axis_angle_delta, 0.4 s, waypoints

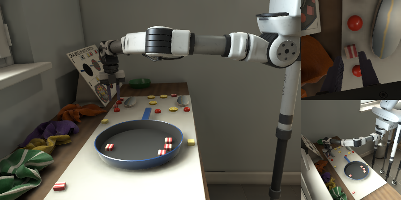R 840 -229 61, 0 0 -100, -96 -29 0, 27. Base. Camera 538 806 391, 12 -94 -31, -99 -11 -6

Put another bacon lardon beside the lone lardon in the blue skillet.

position: -0.1 0.1 -3.3; rotation: 0.01 -0.71 0.71 0.7; gripper: 3.7
base: 0.0 0.0 0.0
